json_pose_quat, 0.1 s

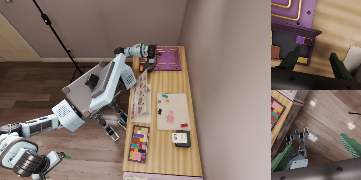R 358 -398 530, 0 0 -100, 0 -100 0, 110. L 23 624 133, 0 0 -100, 68 -73 0, 68. Base. Camera 690 -109 1310, -41 30 -86, 69 72 -7
{"right": {"position": [0.358, -0.398, 0.530], "rotation": [0.000, 1.000, 0.000, 0.000], "gripper": 0.110}, "left": {"position": [0.023, 0.624, 0.133], "rotation": [0.001, -0.931, -0.366, 0.000], "gripper": 0.068}, "base": [0.000, 0.000, 0.000]}

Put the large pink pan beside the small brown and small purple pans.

{"left": {"position": [0.062, 0.609, 0.171], "rotation": [0.000, -0.934, -0.358, 0.000]}}
